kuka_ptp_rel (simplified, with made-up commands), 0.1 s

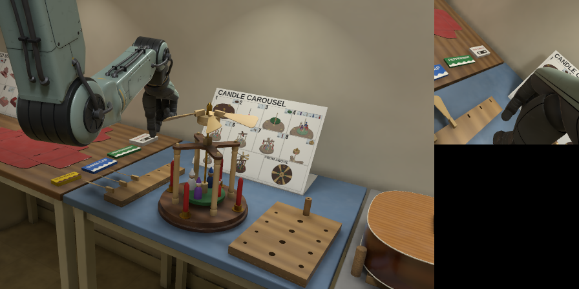R joints -17 7 98 4 -65 -2, 604 201 210, 3 6 -100, 94 33 5, 9, tips 20 36 149, 21 76 150, 8 52 90, -13 48 80. Torso joints 844. Base. Camera -186 -415 527, 83 44 -34, 49 -87 7

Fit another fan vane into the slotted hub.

PTP_REL {A1 -3.01, A2 0.75, A3 -3.63, A4 -5.88, A5 1.98, A6 8.46}
GRIP(9.4)
